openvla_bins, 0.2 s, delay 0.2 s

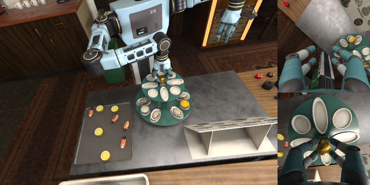R 132 -84 770, 15 63 77, 99 -2 -17, 29, tips 18 -22 131, 19 23 131, -19 22 131, -19 -22 131. L 435 -284 698, 14 62 77, -65 65 -41, 41, tips 18 29 131, 19 -28 132, -19 -28 131, -19 29 131. Base. Camera 824, -15 -63 -77

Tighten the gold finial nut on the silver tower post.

128 128 128 128 128 128 37 128 130 128 128 126 128 128 126 128 128 126 128 128 128 128 128 128 128 93 128 128 128 128 128 128 128 128 128 128 128 128 128 128 128
